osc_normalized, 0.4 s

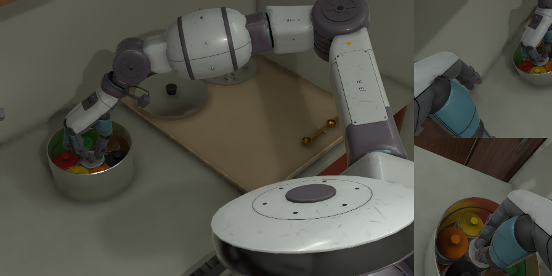R 787 -271 68, 0 0 -100, 65 76 0, 1, tips 21 47 153, 30 63 153, 5 74 155. L 806 6 264, 0 1 -100, -71 70 0, 119, tips 21 14 152, 30 -130 154, 6 -130 154. Base. Camera 23 497 1047, 38 -64 -66, -86 -51 0

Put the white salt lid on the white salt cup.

[0.000, 0.000, 0.005, 0.000, 0.000, 0.000, 0.96, 0.015, -0.075, 0.022, 0.001, 0.019, 0.006, -0.006, 0.061, 0.023, 0.000, 0.000, 0.000, 0.000, 0.000, 0.000, -1.00, 0.000, 0.000, 0.000, 0.000, 0.000, 0.000, 0.000, 0.000, 0.000, 0.000, 0.000, 0.000]
